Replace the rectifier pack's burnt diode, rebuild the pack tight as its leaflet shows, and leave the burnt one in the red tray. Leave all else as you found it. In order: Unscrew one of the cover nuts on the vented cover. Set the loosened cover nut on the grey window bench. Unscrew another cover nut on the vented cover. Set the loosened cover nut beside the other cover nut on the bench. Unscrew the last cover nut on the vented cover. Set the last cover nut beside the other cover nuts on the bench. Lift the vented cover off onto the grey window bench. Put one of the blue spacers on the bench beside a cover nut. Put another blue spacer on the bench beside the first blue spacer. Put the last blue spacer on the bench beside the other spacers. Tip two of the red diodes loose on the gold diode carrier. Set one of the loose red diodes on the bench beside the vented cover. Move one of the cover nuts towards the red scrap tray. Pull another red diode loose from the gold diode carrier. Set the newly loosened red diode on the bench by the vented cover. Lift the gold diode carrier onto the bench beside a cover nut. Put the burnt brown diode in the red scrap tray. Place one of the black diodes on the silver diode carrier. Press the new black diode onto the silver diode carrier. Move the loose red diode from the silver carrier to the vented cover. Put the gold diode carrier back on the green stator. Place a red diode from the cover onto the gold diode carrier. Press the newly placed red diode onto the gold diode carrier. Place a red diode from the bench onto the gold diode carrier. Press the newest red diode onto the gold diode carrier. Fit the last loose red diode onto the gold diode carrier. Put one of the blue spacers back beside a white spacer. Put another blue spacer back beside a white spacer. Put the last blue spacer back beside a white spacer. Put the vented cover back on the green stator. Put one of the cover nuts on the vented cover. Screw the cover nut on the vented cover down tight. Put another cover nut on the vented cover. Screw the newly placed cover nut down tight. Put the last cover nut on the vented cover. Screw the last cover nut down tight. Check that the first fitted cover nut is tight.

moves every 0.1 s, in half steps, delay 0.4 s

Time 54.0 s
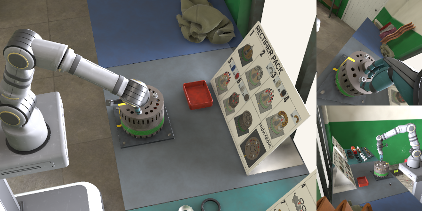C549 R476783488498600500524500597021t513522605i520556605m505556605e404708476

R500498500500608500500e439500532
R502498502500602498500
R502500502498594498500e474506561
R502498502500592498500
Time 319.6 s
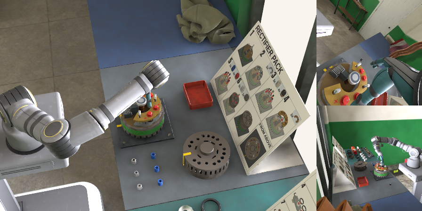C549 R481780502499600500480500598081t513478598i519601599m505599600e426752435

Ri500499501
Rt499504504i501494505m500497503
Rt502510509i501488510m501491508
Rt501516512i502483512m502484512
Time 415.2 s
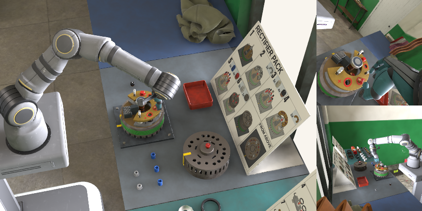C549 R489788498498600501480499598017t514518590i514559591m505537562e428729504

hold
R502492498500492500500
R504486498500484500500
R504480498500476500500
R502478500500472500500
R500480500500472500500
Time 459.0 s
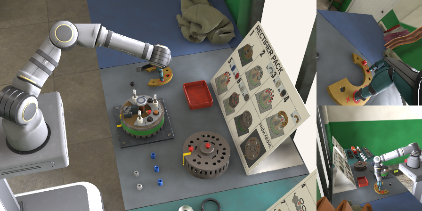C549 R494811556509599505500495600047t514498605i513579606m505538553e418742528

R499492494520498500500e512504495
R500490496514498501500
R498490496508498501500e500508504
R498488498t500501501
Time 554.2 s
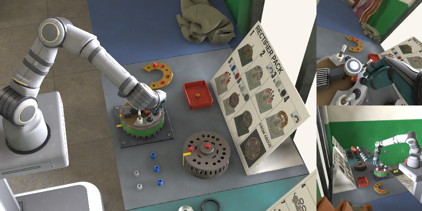C549 R489796497490599509562499579003t512531604i520547605m505546604e418724511

R496512500
R496514500t501500500
Rm500507504
hold
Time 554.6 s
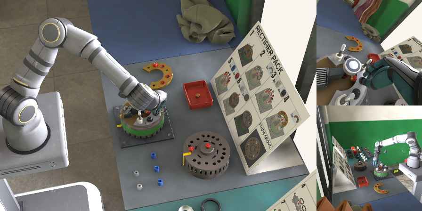C549 R490796497491599509562499578003t512531604i520547605m506546604e418724511

Rm501506504
hold
hold
hold
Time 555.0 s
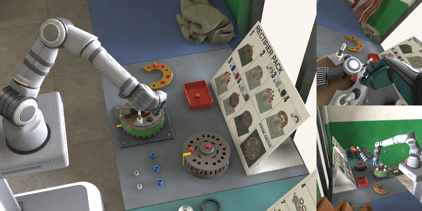C549 R490796497491599509562499579004t513531604i520547605m505547605e418724511

Rt500501500m500503502
Rm500502502
R496514500
R496514500
R496516500m501502501
Rm501501502
R494516501
R494516501t500502500m500502502
Rt500508497i499497499m500499500
R494518499t501514495i498494498m500496499
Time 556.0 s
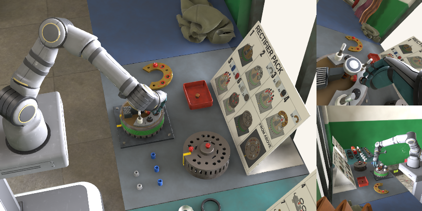C549 R490797497491599509562498579004t513531605i520547605m505547604e418724511

Rt501516493i498493497m500495498
Rt502517492i498493497m499493498
Rt502519492i498492497
Rt503519491i498490496m499495499
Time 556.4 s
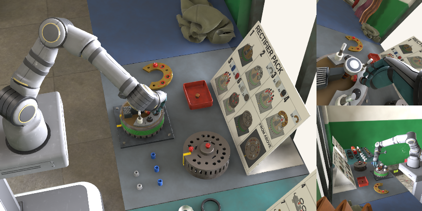C549 R489797497491599509562498579003t513532605i520547605m505547603e418724511

Rt503518492i499490496m500497499
Rt502514494i499491497m500499500
Rt502510496i499494498m501501501
Rt501507497i499496498m500502501
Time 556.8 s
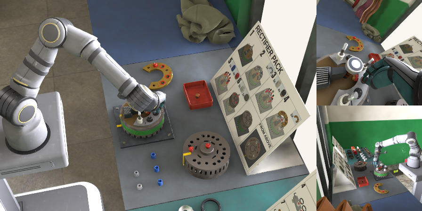C549 R489797497491599509562499579000t512536603i519547605m505542602e418724511

R500516502t501504499i499497499m500503502
Rt501502499i499498499m500504502
R502518502t501504499i499497499
Rt501505498i499496499m500503502
Rt502508497i499495498m500501501
Rt502510496i498494498m500500501
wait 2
R502516502i499494498
R502514502
R502512502t501506498i499496499m500502502
R502508502t501499500i499500500m501505503
R502504502t500495502i500502501m501506504
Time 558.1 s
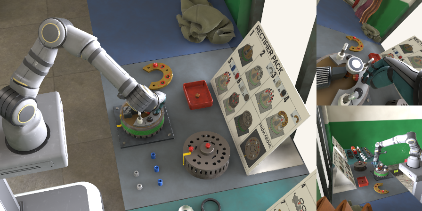C549 R489797497490599509562499579000t512536603i520546605m504542601e418724511

R502502502t500493502i500504501m501508504
R500498500t500492502m501510505
R500494500t500491501i500504500m501511504
R500490500500496502500t500490501i500504500m501514504
R500486500502492502500t500498500i500501500m500511503
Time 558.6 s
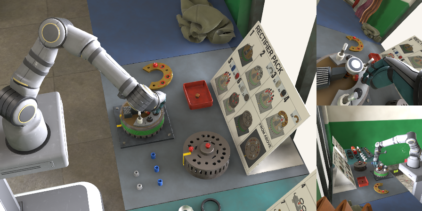C549 R489797497490599509562499579000t513535603i520546605m505542602e418724511

R500484498502488502500t500496500i500506500m500508500
R502482498502488502500t500500499i500502500m500499499
R502484500500488502500t500495500i500507500m500501499
R502488498500492500500m500501499
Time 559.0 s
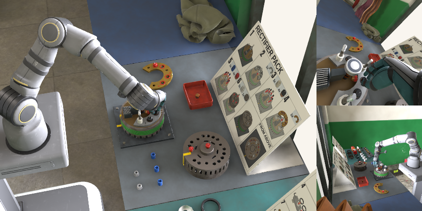C549 R489796497490599509561500579012t513526605i520551605m506552606e418724511

R500494498500494500500t500496500
hold
hold
hold
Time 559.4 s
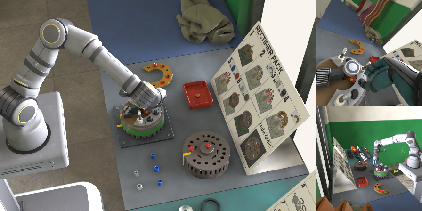C549 R489793497488599509555500583020t513524604i520555606m506557606e419724509

hold
R496482498500496498500t500498500i500502500m500502500
R489464495500492496500t500497500
R485452493498490496500t500496500i500504500m500504500
R485456493498490496500
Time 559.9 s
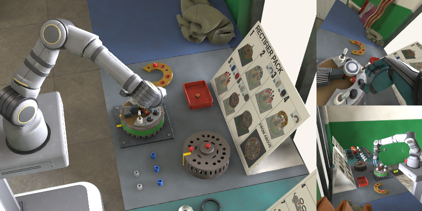C549 R489792497487599508553500585027t513520604i520559606m506559605e419724509

R492470497
R496486498
hold
hold
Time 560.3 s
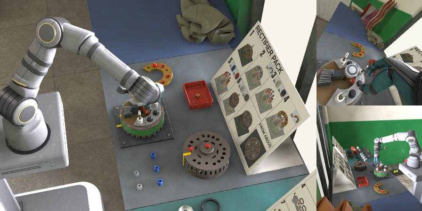C549 R487786496489599507549499587032t512517604i520562606m506562605e417722508

hold
Rt500499500i500501500m500499500
Rt500493501i499508501m499491496
Rt500484501i496517501m498481483
Rt500478500i495522499m499476467
Rt501480498i495517497m501483463
Ri496509497m501492477
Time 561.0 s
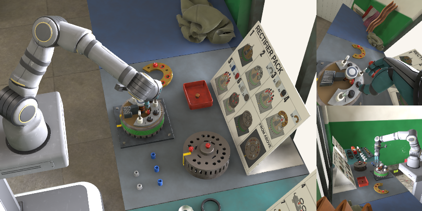C549 R486783496490599506547499588035t512516604i520564606m506563605e415720507

hold
Rm500500496
Rm500500497
Rt500499500
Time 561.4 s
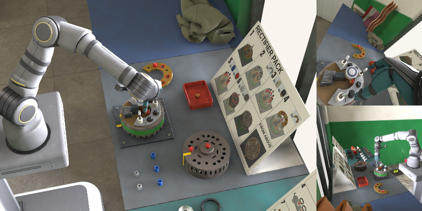C549 R486783496490599506547499588053t512496605i515585605m505538574e415720507

Rt500505501i500490501
Rt500511501i500484501
Rt500513501i500484501
Ri500487500
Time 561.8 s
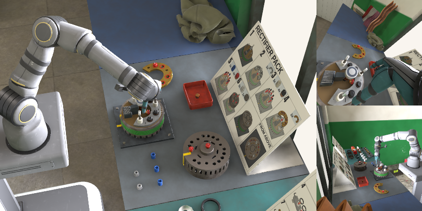C549 R486783496490599506547499588060t513490603i513589604m505537563e415720507

Rt500507499i500487500
Rt500504498i500488500
Rt500509499i500488500
Rt500511500i500496500
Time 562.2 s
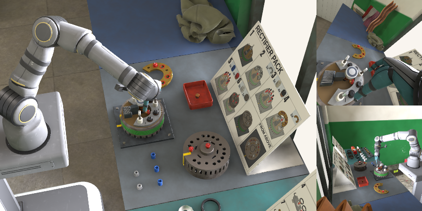C549 R486783496490599506547499588041t513501606i513572605m505536563e415720507

Rt500512500i500496500
Rt500511500
Rt499500500
Rt500503500i501493499m500500499
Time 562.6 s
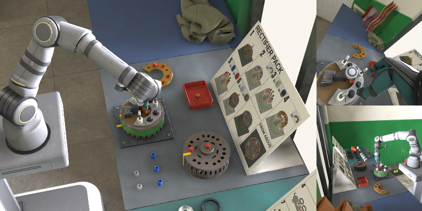C549 R486783496490599506547499588026t513509604i513558605m505536563e415720507

Rt500503500i500499500m500501500
Rt500505500
Rt500501500i500501500
Rt500505499i500495499m500500499
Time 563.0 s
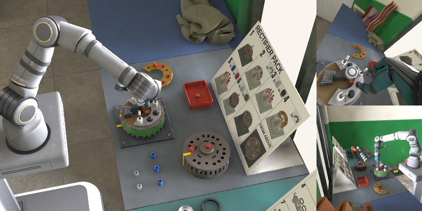C549 R486783496490599506547499588016t513518604i513556605m505536562e415720507

Rt500502500i500499500m500499500
Rt500506499i500496499m500499499
Rt499500500i499504500m500500501
hold
hold
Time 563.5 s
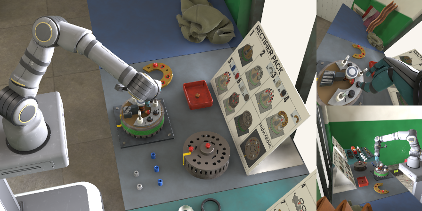C549 R486783496490599506547499588011t513522604i513554605m505537562e415720507

hold
R500504498506498503500i500500501
R500510498513496507500
R500518496519494510500
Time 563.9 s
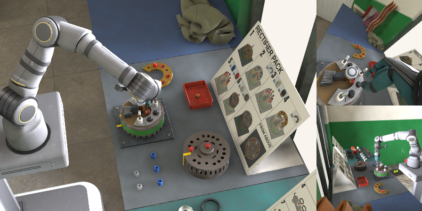C549 R486783496490599506547499588009t513524604i513555605m505537563e415720507

R498524496524492514500
R498526496519494512500
R498524498513496509500
R496520502507498505500
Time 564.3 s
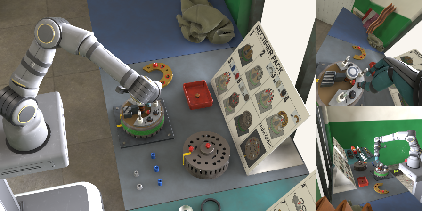C549 R486785496486598513546495589010t512524604i513555606m505537563e418721506

R496518502
R496518502502500504500
R498520502
R498518502
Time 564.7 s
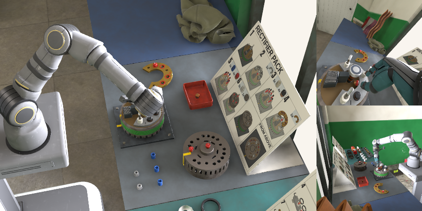C549 R485789496480596521543490590010t512524604i513555606m505537563e423724503

R496518502500500502500
R496516504
R496516504
R496514504
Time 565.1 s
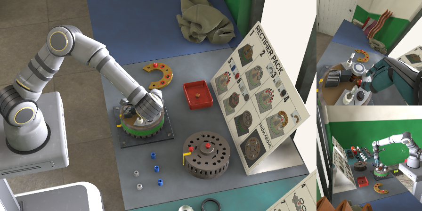C549 R484793497478595522543489589010t512524604i513555606m505537563e425726504

R496510502
R498506502
R500502500
hold
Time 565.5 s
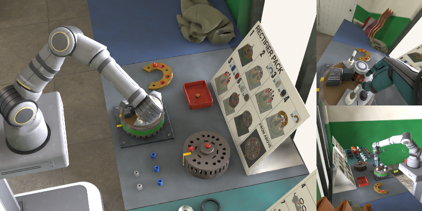C549 R483795497477595522543489589010t512524604i513555606m505537563e425727504

hold
R500500500
R500502500
R500504502
R500504502
R498504502
R498506502
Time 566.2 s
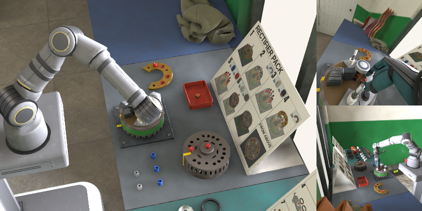C549 R483797498477595522543489589010t512524604i513555606m505537563e425727505

R498506502
R500506500
R500506500
R500506500
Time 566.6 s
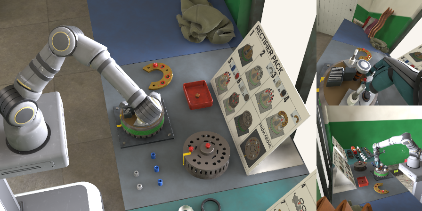C549 R483797498477595522543489589010t512524604i513555606m505537563e425727505

R498506502
R498506502
R498506500
R500504500
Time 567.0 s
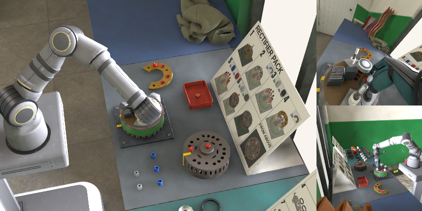C549 R483799499477595522543489589010t512524604i513555606m505537563e425727505

hold
Ri499502500
hold
hold
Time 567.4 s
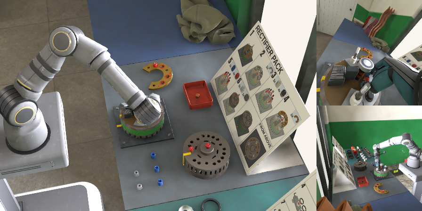C549 R482800499477595522543489589009t512524604i513554606m505537563e425728505

hold
Ri500502500
hold
Rt500501500i500499500
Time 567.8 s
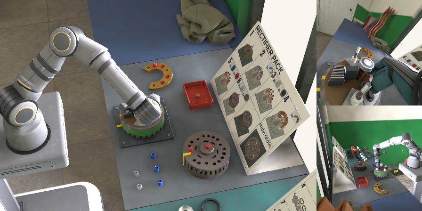C549 R482800499477595522543489589009t512524604i513555605m505537563e426728505

R502502500t500503500i500497500m500500499
Rt501505499i501494499m500500497
Rt501507499i501493498
R502504500m500500497
Rt500504499i500497499m500500497
Ri500497499
R500502500t499505499i500496499m500500497
